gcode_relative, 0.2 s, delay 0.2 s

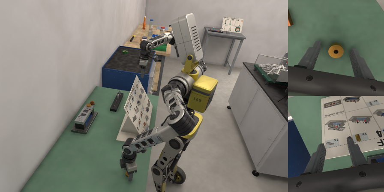R 365 4 302, 0 0 -100, -42 91 0, 44. L 81 530 17, 0 0 -100, -82 57 0, 59. Base. Camera -248 1038 910, 41 -73 -55, -83 -54 9

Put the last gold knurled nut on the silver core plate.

T2 G91 G1 X0.0 Y0.0 Z0.0 A0.0 B0.0 C0.0 S17.7
